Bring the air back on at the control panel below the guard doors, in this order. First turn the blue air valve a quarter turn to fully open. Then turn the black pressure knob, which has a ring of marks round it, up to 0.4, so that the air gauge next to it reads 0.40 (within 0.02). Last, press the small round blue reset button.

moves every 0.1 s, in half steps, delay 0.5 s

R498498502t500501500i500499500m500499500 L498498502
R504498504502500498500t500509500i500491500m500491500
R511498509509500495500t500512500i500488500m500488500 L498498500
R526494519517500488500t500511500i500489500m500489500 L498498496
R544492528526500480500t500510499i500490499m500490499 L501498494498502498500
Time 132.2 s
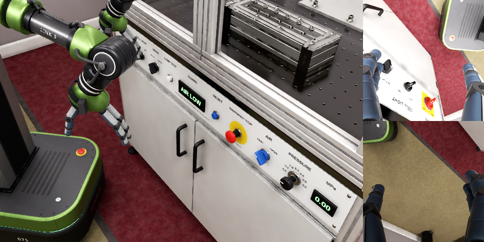C541 R451652416500600500599500485126t500425646i512574647m488574647e394565445 L449661525500600500401500515126t500575645i512426647m488426647e395572559

R557486535533500473500t500511500i500489500m500489500 L501498490
R565482536537500469500t500511500i500489500m500489500 L501496488498504498500
R567476536537500467500t500512500i500488500m500488500 L499496484498504498500
R569468533537500467500t500511500i500489500m500489500 L500494482498506498500
R571462531535500465500t500511500i500489500m500489500 L500494480498506496500
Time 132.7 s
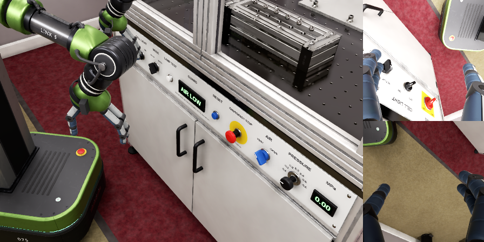C541 R454652418504600506599497485107t500437646i512561647m488561647e395565444 L449661524500600500401500515126t500575645i512426647m488426647e395572559

R572458529535502465500t500511500i500488500m500488500 L500492480498506496500
R572452525533502465500t500512500i500488500m500488500 L500492478498506496500
R570446521532504463500t500501500i500499500m500499500 L500492476498506496500
R571440517532504463500t500508499i500494499m500494499 L500492474498506496500
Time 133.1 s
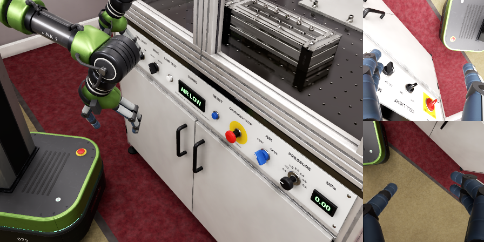C541 R465649424520595526597484483080t500451646i512548647m488548647e398563441 L449660522501600499402501517126t500575645i512426647m488426647e395571558

R571436513530504461500t500504500i500495500m500495500 L501492472496506496500
R570432507530506461500t500507499i500494499m500494499 L499492472496506496500
R570428503528506460500t500515496i500488498m500488498 L499492472496508496500
R567422496528508458500t500504499i500497499m500497499 L498492474
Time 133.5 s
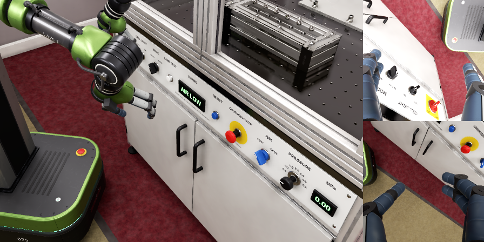C541 R478643429537582543593470478053t500464646i512534647m488534647e401560438 L449659518503600498402504521126t500575645i512426647m488426647e395571557

R567418492526510458500t500497501i500501501m500501501 L496492474498508498500
R564414486524510458500 L496492474498506498500
R562412482524510458500 L496492474496506496500
R559408475522512458500 L498492476496506496500
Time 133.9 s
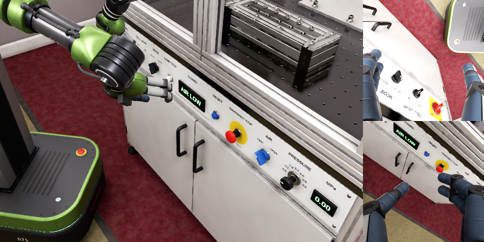C541 R490632431555564554584455469043t500470645i512530646m488530646e403558434 L450658513506600497403506524126t500575645i512426647m488426647e396571555

R557406471522514458500i500501500m500501500 L498492478496506496500
R554402465520516458500 L498492480498506498500
R550400460520516458500 L496494482498506498500
R544400454520516458500 L496494484
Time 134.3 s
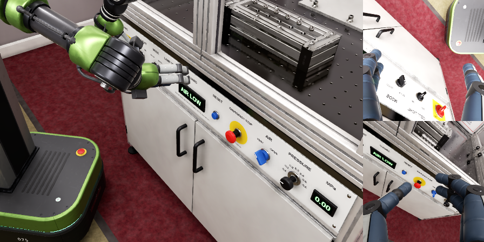C541 R502618429570541559570442457041t500470645i512528647m488528647e406555431 L449657509507600496404508528126t500575645i512426647m488426647e396571554

R541398450518518459500 L495496487498504498500
R535408453515518463500 L497496492
R524426462511514471500 L499496494
R515450473508510481500
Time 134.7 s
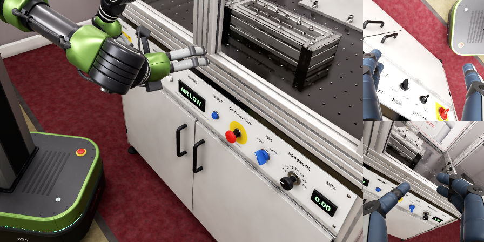C541 R512603424581516556551434445043t500469646i512529647m488529647e407552427 L449656505509599494405510531126t500575645i512426647m488426647e396570552

R505472486 L498498500
hold
R498494502
R498496504500500498500
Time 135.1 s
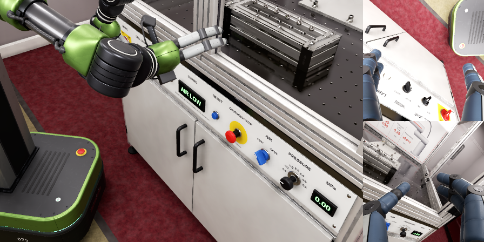C541 R519587416587492549531431435043t500469646i512529647m488529647e409549424 L449655502510599493406511533126t500575645i512426647m488426647e396570552

hold
hold
hold
hold
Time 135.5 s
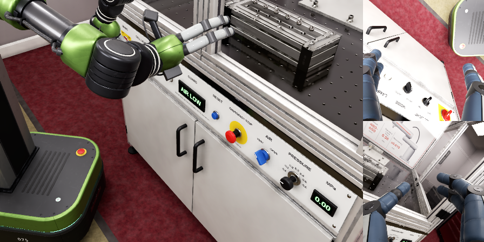C541 R520582413588486546524431432043t500469646i512529647m488529647e409549423 L449655502510599493406511533126t500575645i512426647m488426647e396570552

hold
R495496506
R493494507 L498498504
hold
hold
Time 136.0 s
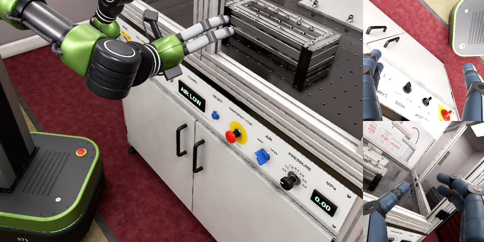C541 R521582413588485546524431432043t500469646i512529647m488529647e409548423 L449655502510599493406511533126t500575645i512426647m488426647e396570552

hold
L498498502
hold
hold
R498498502 L498500502
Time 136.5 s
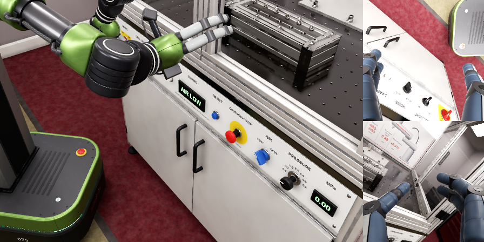C541 R520582413588485546524431432043t500469646i512529647m488529647e408550424 L449655502510599493406511533126t500575645i512426647m488426647e396570552

R498504504e504502498 L498506502e502506498
R498512504e504512498 L498514502e502514498
R498522504e504522498 L498522502e502524498
R498528502e504528498 L498530502e502532498
R498536502e504536498 L498538502e502540498
R498544502e504544498 L500546502e502548498
R498554504e504550498 L500554502e504552498
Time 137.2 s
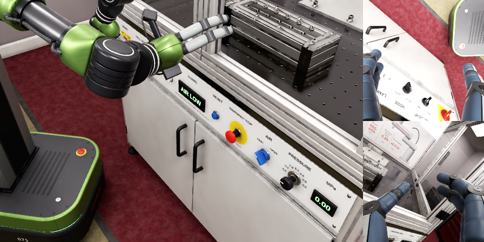C541 R520583413588485546524431432043t500469646i512529647m488529647e409550424 L449656502510599493406511533126t500575645i512426647m488426647e396571552

R498560504e506550497 L500562502e504554496
R498566504e509546495 L498568502e506554497
R498562504e509548495 L498564502e504554496
R498560504e506550497 L498560502e504554498
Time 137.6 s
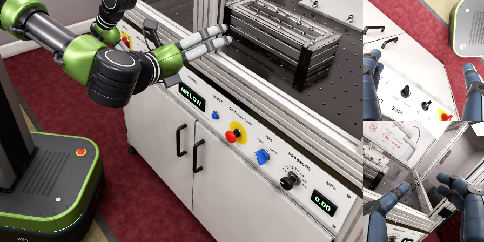C541 R520589413588485546524431432043t500469646i512529647m488529647e409556423 L449662502510599493406511533126t500575645i512426647m488426647e396577552

R498554502e504552498 L498556502e502556498
R496556502e504552498 L498558502e502556498
R496554502e504552498 L498558502e502556498
R498552504e502554498 L500554502e502556500
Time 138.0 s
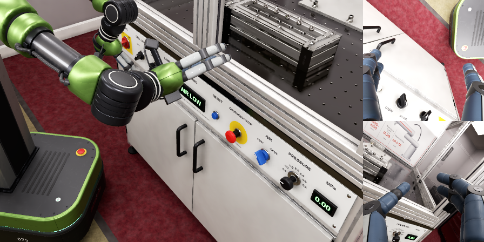C541 R520600413588485546524431432043t500469646i512529647m488529647e409565423 L449673502510599493406511533126t500575645i512426647m488426647e396586551

R498552504e502554498 L500554502e502556500
R498554504e504552498 L500554502e502556498
R498554504e504552498 L498554504e502556500
R498554502e504552498 L498556502e502554498
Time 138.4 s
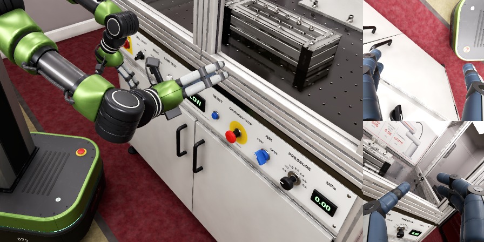C541 R520610413588485546524431432043t500469646i512529647m488529647e409574423 L449684502510599493406511533126t500575645i512426647m488426647e396596551

R498552502e502552498 L498554502e502556498
R498554502e504552498 L498556502e502556498
R498554502e502554498 L500554502e502556498
R498556504e504554498 L500558502e502556498
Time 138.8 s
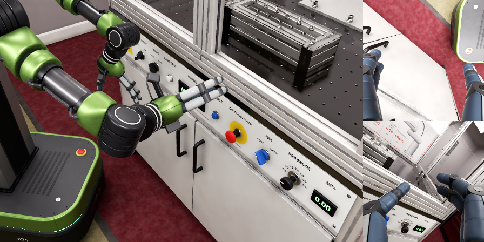C541 R520618413588485546524431432043t500469646i512529647m488529647e409584423 L449692502510599493406511533126t500575645i512426647m488426647e396605551

R498554504e502554498 L500556502e502556498
R498556504e504552498 L498558502e502556498
R498554504e502554498 L498556502e502556498
R498554502e504552498 L498558502e502556498
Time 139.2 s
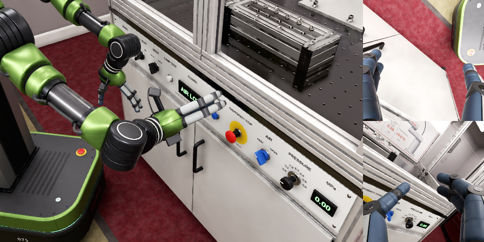C541 R520628413588485546524431432043t500469646i512529647m488529647e409593423 L449701502510599493406511533126t500575645i512426647m488426647e396615551

R498552502e502554498 L498554502e502556498
R498554502e504552498 L500556502e502556498
R498556502e504552498 L500556502e502556498
R498554502e502554498 L500554502e502556498
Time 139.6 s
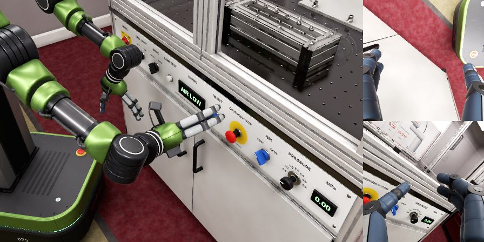C541 R520638413588485546524431432043t500469646i512529647m488529647e409602423 L449712502510599493406511533126t500575645i512426647m488426647e396624551

R498552502e502556500 L498554500e502556498
R498554504e502554498 L498556500e502556498
R498556504e502554498 L498558502e502556498
R498554504e502554498 L500556502e502556500
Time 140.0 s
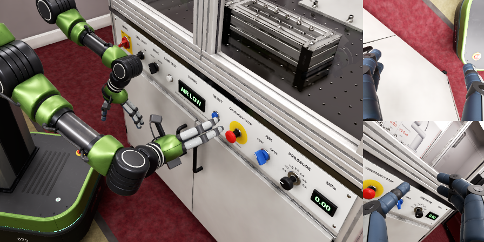C541 R520648413588485546524431432043t500469646i512529647m488529647e409612423 L449721502510599493406511533126t500575645i512426647m488426647e396633551

R498552502e502554498 L500554502e502556500
R498552502e502554498 L500554502e502556500
R498554502e502554498 L498556502e502556498
R498554502e502554498 L498556502e502556498
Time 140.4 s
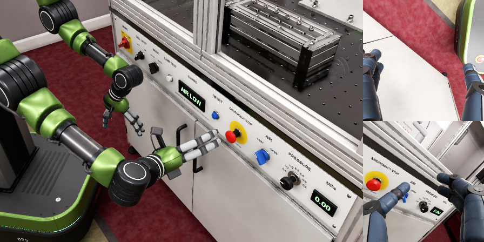C541 R520657413588485546524431432043t500469646i512529647m488529647e409621423 L449731502510599493406511533126t500575645i512426647m488426647e396643551

R498556502e504554498 L498556500e502556498
R498554502e502554498 L498556500e502556498
R498552502e502556500 L500554500e502556500
R498546502e498560502 L500548502e500558502
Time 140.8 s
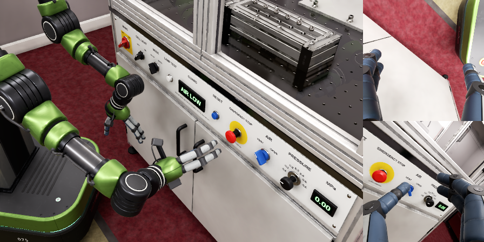C541 R520665413588485546524431432043t500469646i512529647m488529647e409631423 L449739502510599493406511533126t500575645i512426647m488426647e396652551

R498540504e498558504 L500540502e498554502
R498530504e498544502 L498532502e498542502
R498522504e500528500 L498524502e500528500
R498512502e502512498 Le502514498
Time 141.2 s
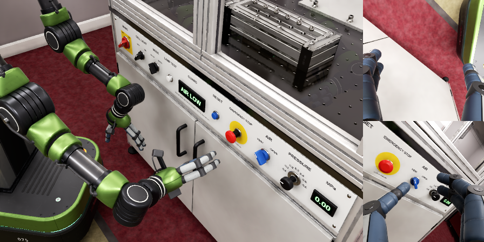C541 R520675413588485546524431432043t500469646i512529647m488529647e409640423 L449748502510599493406511533126t500575645i512426647m488426647e396662551

R498506502 L500508500
hold
hold
hold
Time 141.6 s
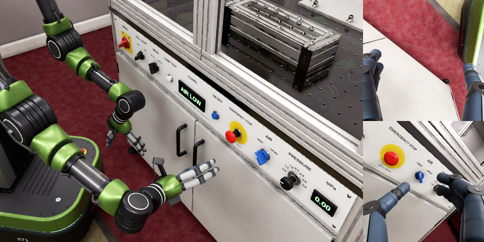C541 R520681413588485546524431432043t500469646i512529647m488529647e409648424 L449754502510599493406511533126t500575645i512426647m488426647e396669552

hold
L498500502
L498502502
Re500508502 L498506502e500508500
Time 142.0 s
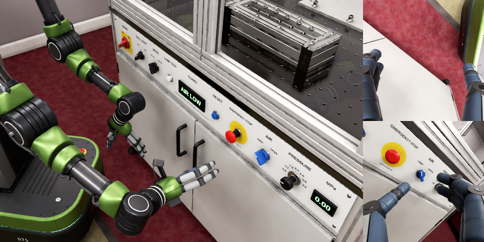C541 R520682413588485546524431432043t500469646i512529647m488529647e409649423 L449755502510599493406511533126t500575645i512426647m488426647e396670552

R498496502 L500510502e500512500
L500514502e500516500
Re496522504 L500516502e502518500
Re496524504 L498520502e502520498
Re496528504 L498522500e502522498
Re496532504 L500526500e502526498
Re496536504 L500528500e502530498
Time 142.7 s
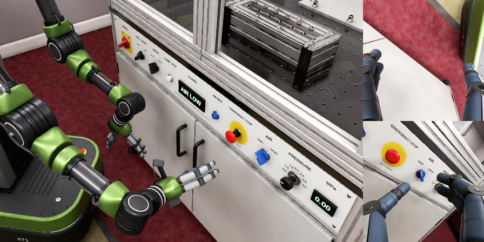C541 R520682413588485546524431432043t500469646i512529647m488529647e408652424 L449756502510599493406511533126t500575645i512426647m488426647e396672552

Re496540504 L500532502e502534500
Re496542504 L500536502e500536500
R500496502e496544504 L498538502e500540500
Re498546504 L498542500e502542500
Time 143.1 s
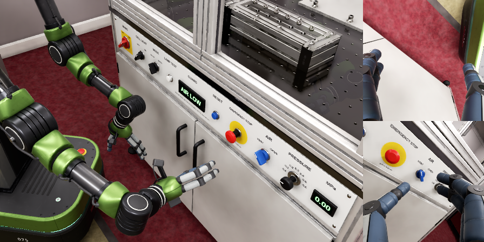C541 R520681413588485546524431432043t500469646i512529647m488529647e407656425 L449760502510599493406511533126t500575645i512426647m488426647e396675552

Re498548504 L498544500e502544500
Re498550502 L500546500e502546498
Re498552502 L500548502e502548500
Re500552500 L500550502e502552500
